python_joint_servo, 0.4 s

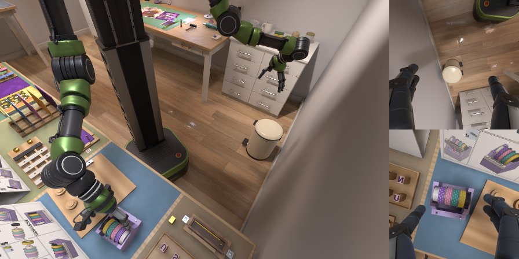R joints 23 16 67 37 -59 97, 610 -397 120, 16 -17 -97, -74 -67 -1, 109, tips 0 -64 145, 12 62 147, -12 63 147. L joints 41 33 51 -27 -113 -45, 443 593 168, 0 0 -100, -100 0 0, 126, tips 0 75 145, 12 -74 147, -12 -74 147. Torso joints 843. Base. Camera 882 -278 761, -51 40 -76, 59 81 3
right.servo_j([0.401, 0.282, 1.171, 0.643, -1.022, 1.695])
right.gripper.move(0.109)
right.move_thumb(0.000, -0.064, 0.145)
right.move_index(0.012, 0.062, 0.147)
right.move_middle(-0.012, 0.063, 0.147)
left.servo_j([0.713, 0.568, 0.890, -0.475, -1.980, -0.786])
left.gripper.move(0.126)
left.move_thumb(0.000, 0.075, 0.145)
left.move_index(0.012, -0.074, 0.147)
left.move_middle(-0.012, -0.074, 0.147)
torso.move(0.843)
base.move(0.000, 0.000, 0.000)

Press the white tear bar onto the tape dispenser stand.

right.servo_j([0.397, 0.220, 1.293, 0.552, -1.191, 1.468])
right.gripper.move(0.110)
right.move_index(0.012, 0.063, 0.147)
